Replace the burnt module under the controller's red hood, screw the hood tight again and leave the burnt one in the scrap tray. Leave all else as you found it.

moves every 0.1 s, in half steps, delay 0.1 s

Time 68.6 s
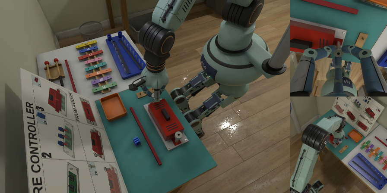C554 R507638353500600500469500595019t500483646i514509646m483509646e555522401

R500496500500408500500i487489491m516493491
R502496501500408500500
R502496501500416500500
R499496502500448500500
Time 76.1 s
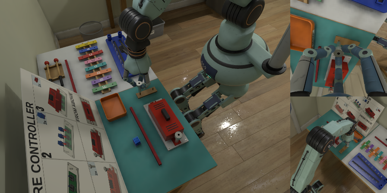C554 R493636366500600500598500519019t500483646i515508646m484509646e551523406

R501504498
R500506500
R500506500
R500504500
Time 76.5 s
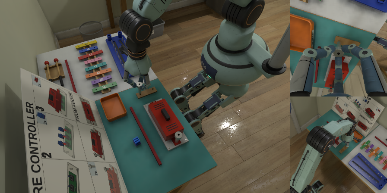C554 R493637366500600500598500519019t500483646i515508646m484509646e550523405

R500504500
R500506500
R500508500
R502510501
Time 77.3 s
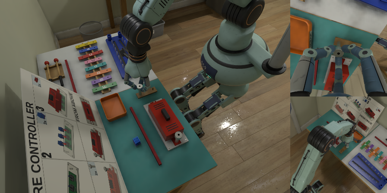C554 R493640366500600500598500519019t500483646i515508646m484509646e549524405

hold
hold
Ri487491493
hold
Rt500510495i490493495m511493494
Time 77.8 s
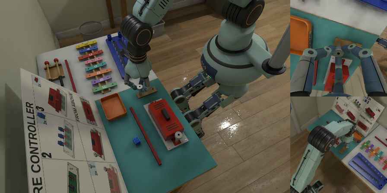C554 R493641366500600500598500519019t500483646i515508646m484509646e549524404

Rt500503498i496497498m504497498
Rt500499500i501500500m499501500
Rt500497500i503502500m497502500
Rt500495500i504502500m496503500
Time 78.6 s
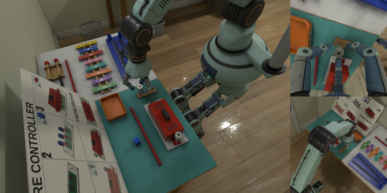C554 R493641366500600500598500519038t500473646i523513646m476514646e549524404

hold
Rm500500501
R500496500
R500490500
R500482500
R501476503
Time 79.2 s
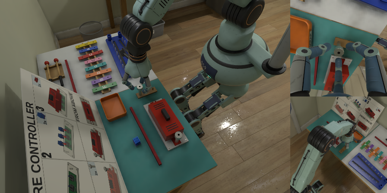C554 R493640366500600500598500519040t500472646i524513646m475514647e549524405

R501468503
R500464500
R500464500
R500468500
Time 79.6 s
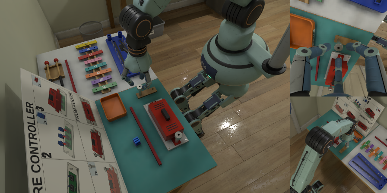C554 R493633366500600500598500519040t500472646i524513646m475514647e552521406

R500482500
hold
hold
R500500500
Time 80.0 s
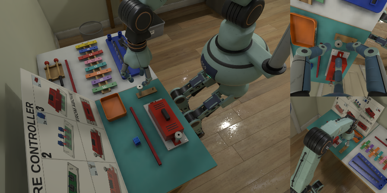C554 R493629366500600500598500519040t500472646i524513646m475514647e554520408

hold
R501500498500504500500
R501500498500508500500
R500500496500512500500
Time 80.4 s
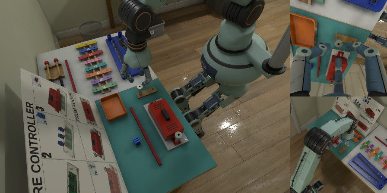C554 R493629366500600500599500517040t500472646i524513646m475514647e554520407

R501500494500516500500
R504502491500520500500
R504502491500524500500
R503500488500528500500
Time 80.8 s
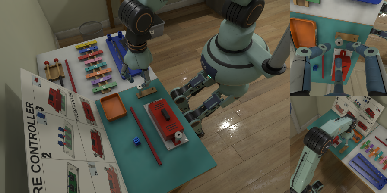C554 R493629364500600500600500502040t500472646i524513646m475514647e554520407

R504500486498532499500
R506502487498536499500
R505502485500540500500
R506500483501542498500
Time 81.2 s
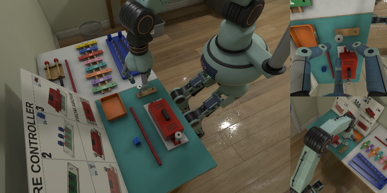C554 R494630362500600500598500479040t500472646i524513646m475514647e554521406

R506500481501546498500
R506502481500550500500
R509502480500554500500
R509500480500554500500
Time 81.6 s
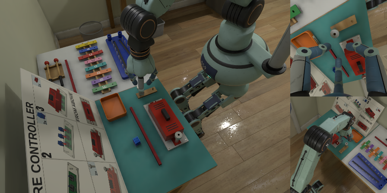C554 R496630357500600500580500441040t500472646i524513646m475514647e553522404

R508502477500558500500
R509502475500562500500
R511502476500564500500
R511502474500566500500
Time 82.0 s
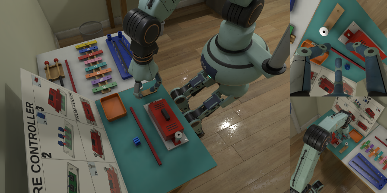C554 R498630352500600500545500411040t500472646i524513646m475514647e553523401

R511502474500566500500
R512500473500570500500
R514500473500572500500
R514502473500572500500
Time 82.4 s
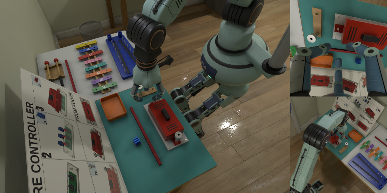C554 R501630346500600500495500400040t500472646i524513646m475514647e554523399

R515502472500574500500
R515502472500576500500
R517502472500574500500
R517500472500576500500
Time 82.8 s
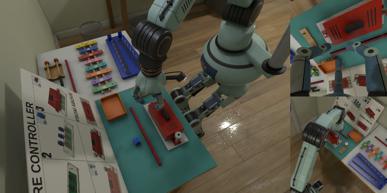C554 R504631341500600501448501415040t500472646i524513646m475514647e554524397

R517500472498576499500
R517502472498576499500
R517502472500574500500
R519502473500574500500
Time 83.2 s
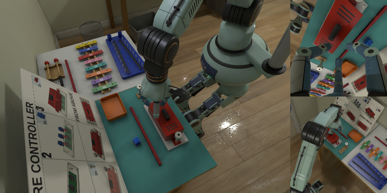C554 R508631334501600500407501464040t500472646i524513646m475514647e555526393

R518500475500574500500
R518500475500572500500
R518502475500572500500
R518502475500570500500
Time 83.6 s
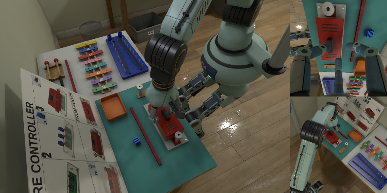C554 R512631329501600500401500511040t500472646i524513646m475514647e556526391

R518500475500568500500
R519500478500566500500
R518500480500562500500
R518500480500562500500
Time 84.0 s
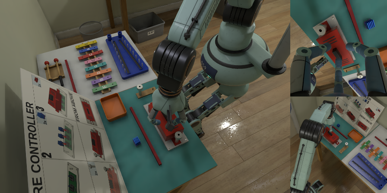C554 R516631324501600500419500559040t500472646i524513646m475514647e557527388

R518500480500560500500
R515502481500556500500
R514502482499554502500
R514500482499550502500
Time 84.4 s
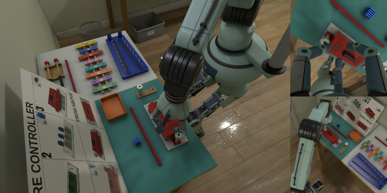C554 R519632319501600500452500588040t500472646i524513646m475514647e558528386

R515500485500546500500
R513500486500542500500
R510500487500540500500
R512500488500536500500
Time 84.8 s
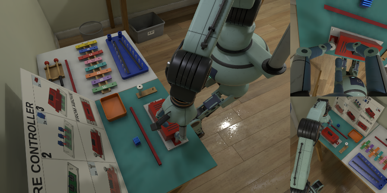C554 R523631316500600500489500599040t500472646i524513646m475514647e559529384

R511500490500532500500
R509500491500528500500
R508500493500524500500
R507500494500520500500
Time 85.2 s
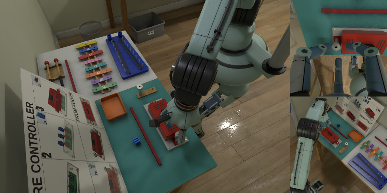C554 R524631314500600500508500600040t500472646i524513646m475514647e559529383

R504500495500516500500
R504500495500512500500
R503500497500508500500
hold
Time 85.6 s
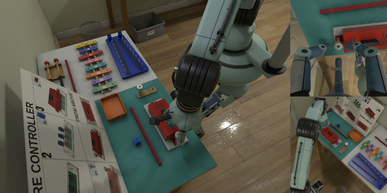C554 R526631313500600500520500598040t500472646i524513646m475514647e560530382

hold
R500504500
R500510500
R500514500
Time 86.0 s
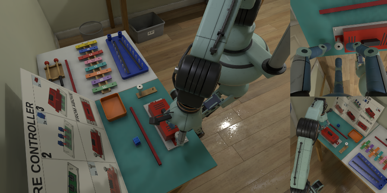C554 R526632313500600500520500598040t500472646i524513646m475514647e560530382

R500516500
R500518500500502500500
R500518500
R500516500
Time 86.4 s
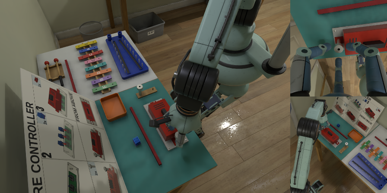C554 R526636313500600500521500598040t500472646i524513646m475514647e559531381

R500516500
R500514500
R500512500500502500500
hold
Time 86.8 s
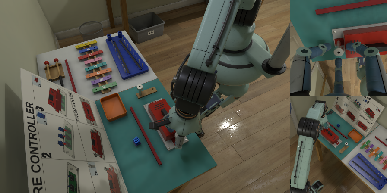C554 R526639313500600500521500598040t500472646i524513646m475514647e559532380

hold
hold
Rt500504500i496498500m505497500
hold
R502500501t500504500i496498500m505497500
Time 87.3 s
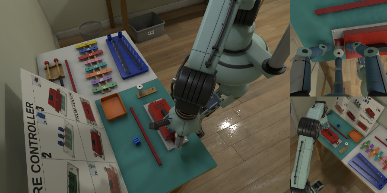C554 R526639313500600500522500598034t500475646i522512646m478512647e558532380

Rt500504500i496498500m505497499
Rt500504500i496498500m505497500
Rt500504500i496498500m505497500
Rt500504500i496498500m504498500
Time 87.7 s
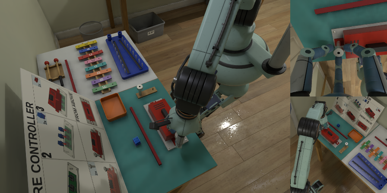C554 R526639313500600500522500598024t500479646i518510646m483509647e558532380

Rt500504500i496498500m501500500
Rt500502500i499500500
Rt500505498i493496496m509495496
Rt500509496i487493493m515491492
Rt500510495i486492492m516491491
Ri487492493m515492492
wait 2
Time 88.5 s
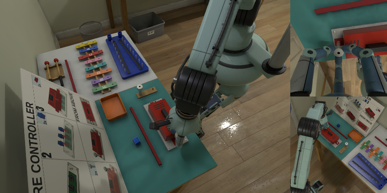C554 R526640313500600500522500598019t500482646i516509646m485508646e558532380

R500498500500492500500
R500498500500482500500
R500500500500474500500
R500500500498466499500
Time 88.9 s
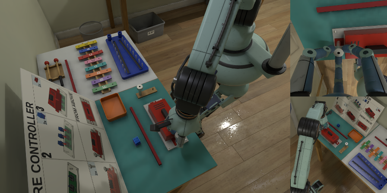C554 R526640313500600500510499599019t500482646i516509646m485508646e558532380

R500500500498456499500
R500500500500448500500
R500500500500438500500
R500500500500430500500
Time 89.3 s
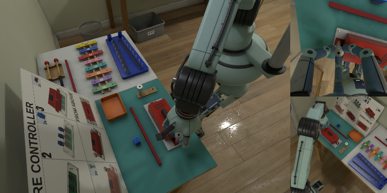C554 R526640313500600500471500596019t500482646i516509646m485508646e558532380

R500500500500422500500i486492493
R501500498500416500500t500511495i485491492m517491491
R501500498500416500500t500513494i483490490m518490489
R500500500500414500500t500513493i482489489m519489488
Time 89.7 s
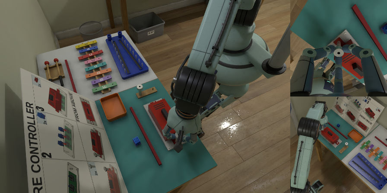C554 R526640313500600500426500568019t500482646i516509646m485508646e558532380

R500500500500414500500
R500500500498420499500m519489489
R500498500498452499500
R500498500500484500500
